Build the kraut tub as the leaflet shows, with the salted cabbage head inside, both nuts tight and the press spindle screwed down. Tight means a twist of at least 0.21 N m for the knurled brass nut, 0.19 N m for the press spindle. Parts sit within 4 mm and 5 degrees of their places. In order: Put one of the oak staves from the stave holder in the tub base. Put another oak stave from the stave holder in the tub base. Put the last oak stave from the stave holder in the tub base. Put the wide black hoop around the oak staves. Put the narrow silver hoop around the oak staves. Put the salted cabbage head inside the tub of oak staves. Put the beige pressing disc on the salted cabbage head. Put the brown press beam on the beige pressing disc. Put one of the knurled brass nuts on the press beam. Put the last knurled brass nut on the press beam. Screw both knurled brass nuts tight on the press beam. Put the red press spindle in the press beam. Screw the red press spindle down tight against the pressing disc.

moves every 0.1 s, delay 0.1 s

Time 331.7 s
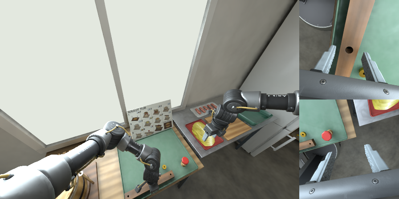C538 R590641333501600501595499532063e629542296 L502706291500600500462500593055e455607317

L499513500500501500500
L499516500
L500515501500500500460
L500509500500500500460
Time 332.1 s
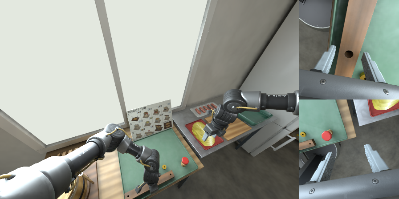C538 R590641333501600501595499532063e629542296 L502711291500600500463500593055e455610315

L500503500500500499460
L500500500500500499460
L500500500500500500490
L500500500500500500490
L500498500500500500490
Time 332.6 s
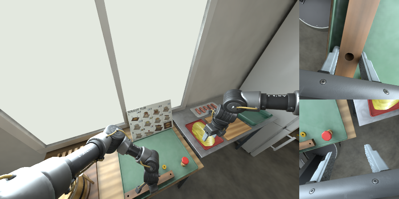C538 R590641333501600501595499532063e629541296 L502713291500600500463500593040e455611314

L500493500
L500484500e501489507
L499469500e501481513
L499455500e501474516
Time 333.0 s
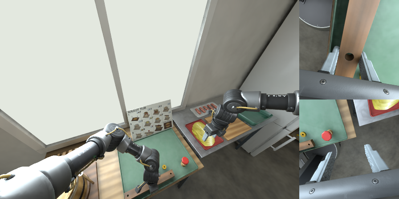C538 R590641332501600501595499532063e629542296 L502708291500600500463500593040e455609315

L500446500e503469517
L501441500e510456520
L500439500e517443521
L498438501e518435518
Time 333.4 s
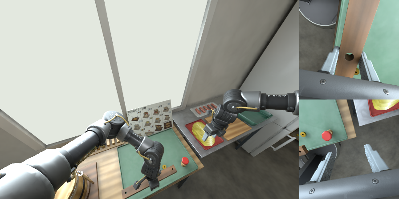C538 R590641333501600501595499532063e629541296 L502685291501600500463500593040e456596323

L492440504e505438516
L485444509e494436514
L471456518e474445513
L459469526500499500500e452462512
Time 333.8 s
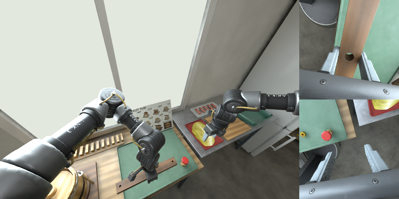C538 R590641333500600501595499532063e628542296 L498661294500600500463500593040e458569330

L451482531e437477509
L449490533500499500500e433484504
L448494533
L448495533500498501500e430495493
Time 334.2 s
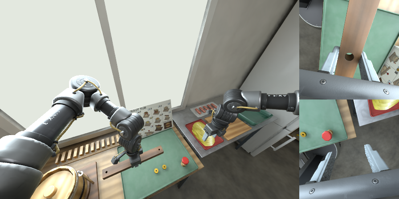C538 R590641332501600501595499532063e629542296 L478654307501600500462500593040e435557333

L447495530
L446494528
L443494523500499500500
L441493516500498500500
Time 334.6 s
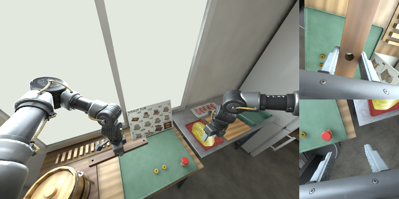C538 R590642332501600501595499532063e629542296 L454653320500600500461500592040e405555328

L439493507e440491467
L440493498501498500500e445492463
L441492488e447494458
L443492480500499501500
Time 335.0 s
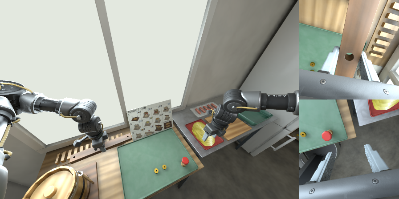C538 R590641332501600501595499532063e629542296 L429649322501600501458500591040e379551314

L447494471500499501500
L450494465
L453493462500498500500
L456493459
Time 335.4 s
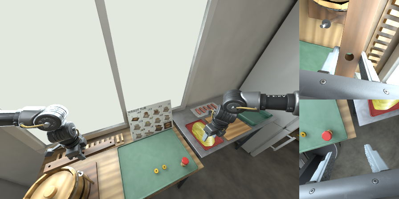C538 R590642332501600500595499532063e629542296 L406647309500600501458499591040e358552292

L458494456
L458495456499499501500
L459495457
L461495459500499500500e491518421
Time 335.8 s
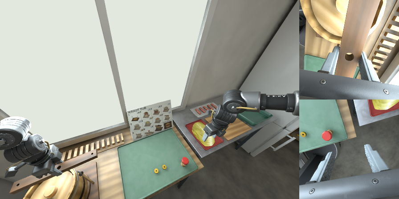C538 R590642333501600501595499532063e629542297 L388645291500600500456500590040e344557260

L467500465500499500500e497507434
L474506473e500495455
L485511486500499501500e501491481
L494513495e501493497
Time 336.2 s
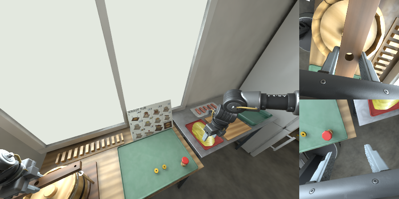C538 R590641333501600501595499532063e629541297 L375646278501600500455500589040e342560232

L499509500e500495503
Le500497502
hold
hold
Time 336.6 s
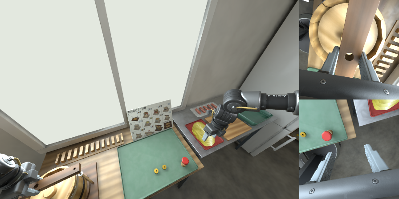C538 R590641332501600500595499532063e629541296 L374649277500600500455500589040e342558231

hold
L500499500
L501500500
L503502499
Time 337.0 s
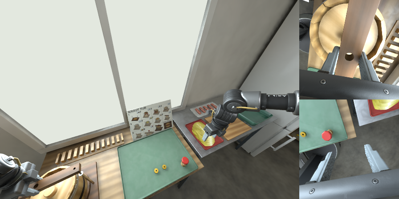C538 R590641333501600501595499532063e629541296 L374649277500600500455500589040e342558231

L504502497
L502502498
L500502499e500496503
L500502500
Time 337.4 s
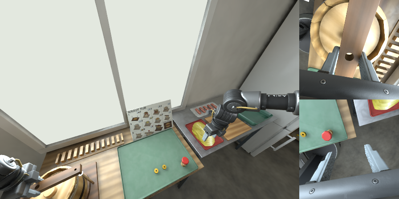C538 R590641333501600501595499532063e629542296 L375650276500600500455500589040e342558231

L501503500
L501503499
L500502499
L500502499
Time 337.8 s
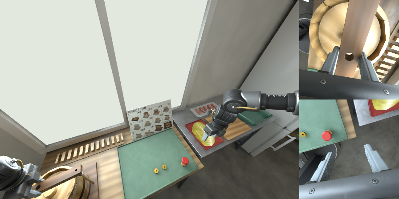C538 R590641332501600501595499532063e629542296 L375652276500600500455500589040e342557232

L500502499
hold
hold
hold
L500501500
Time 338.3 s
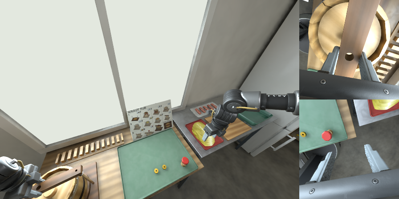C538 R590641332501600501595499532063e629542296 L375653276500600500455500589040e342557233

L500503501
L500504501
L501504500
L501504500
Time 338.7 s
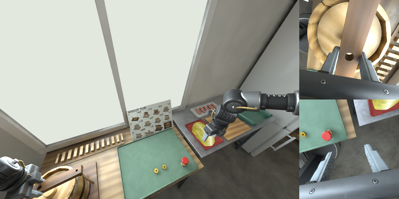C538 R590641333501600501595499532063e629542296 L375654276500600500455500589040e341557234

L501504500
hold
L500500499
hold
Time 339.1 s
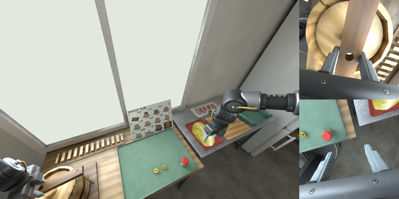C538 R590641333501600501595499532063e629542296 L375656276500600500455500589040e341558235

hold
L500504500
L500509500
L500511500
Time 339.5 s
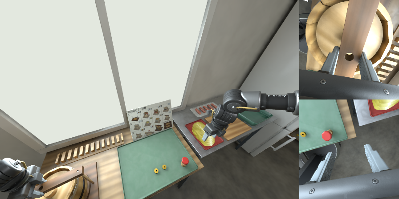C538 R590641333501600501595499532063e629542296 L375657276500600500455500589040e341558235

L501510499
hold
L500501499
hold
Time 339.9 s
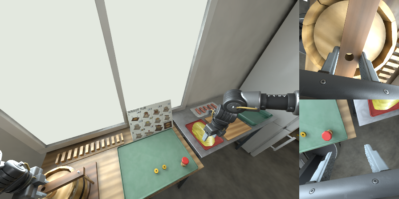C538 R590641333501600501595499532063e629542296 L375661276500600500455500589039e341558237

hold
L500499500
hold
hold
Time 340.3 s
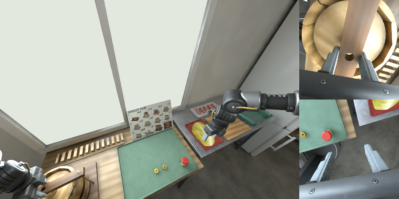C538 R590641333501600501595499532063e629542296 L375661276500600500455500589040e341558237

hold
L500500500500500500516
hold
hold
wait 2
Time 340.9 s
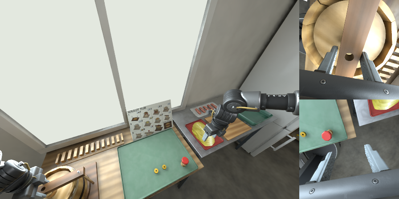C538 R590641333501600501595499532063e629542296 L375661276500600500455500589054e341558237

hold
R500500500500500500483
R498503499500498500500 L501496499
R494507498500495500500 L500491500
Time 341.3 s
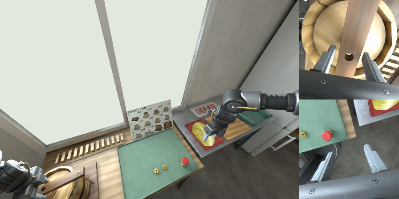C538 R590641333501600501595499532053e629542296 L375660276500600500455500589056e341558237

R487514496500489500500 L501485504
R479521495500484500500 L504482508
R472530493500478500500 L509485520
R466537492500473500500 L515491534500498500500
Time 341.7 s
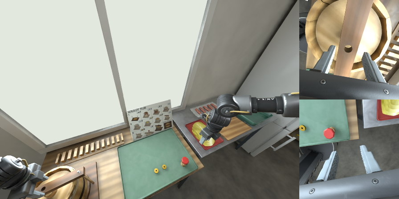C538 R583649331501600501587499549046e626545300 L376654279500600501454500589056e341557236

R462541492500470500500e476534520 L521495546499497500500
R461541493500469501500e472536519 L525495551499497500500
R461541491500469501500e468533518 L531494548500497500500
R461539490500469500500e465530517 L537493542500497500500
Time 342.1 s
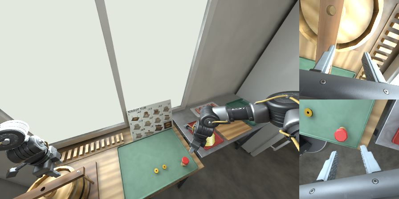C538 R568665327500600500558500582046e615557308 L386651297500600500451500587056e343559256

R461540489500469500500e462532515 L544493535500497500500
R461540489500469500500e461532512 L548494530500496500500e528496563
R461540490501469501500e463537507 L552495525500496500500e534487563
R462540491501469501500e464538503 L552494521500497500500e539483559
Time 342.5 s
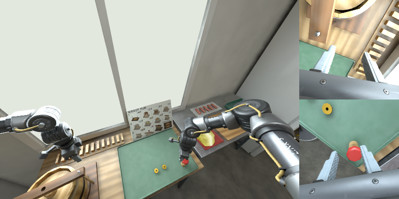C538 R551683323500600500515500599046e599572315 L405649312500600500446500584056e353560283

R463540491500470500500e463538500 L550495514500497500500e540484551
R463538491500471500500e463538496 L544495510e537488542
R466534491500473500500 L533496506500498500500
R472528492501477500500e471526494 L521497503
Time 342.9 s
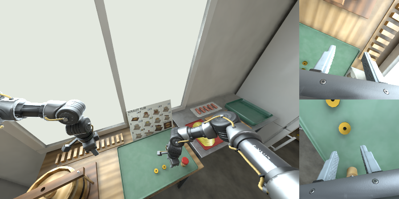C538 R534700319500600500471500596046e582588315 L424647318500600500443500582056e368554305

R481520495501485500500e483520494 L509499501
R488513496500491501500e491514495 L503499500
R495506499500495501500e496507497
hold
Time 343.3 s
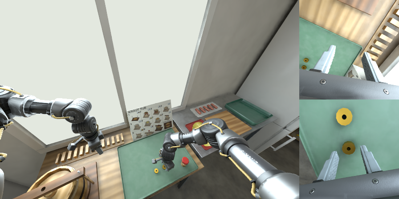C538 R527708317500600500452500588046e574597313 L428646319500600500442500582056e374553310

R500500500
hold
hold
R500505499
R501511499
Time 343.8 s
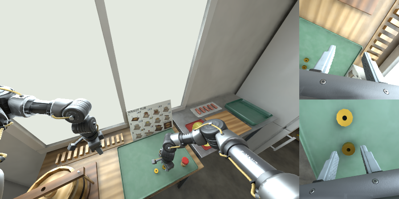C538 R527708317499600500451500587046e573597312 L428646319500600500443500582056e374553310

R501514499500500499500
R502514499500500499460
R501510499500500500460
R501504499500500500460
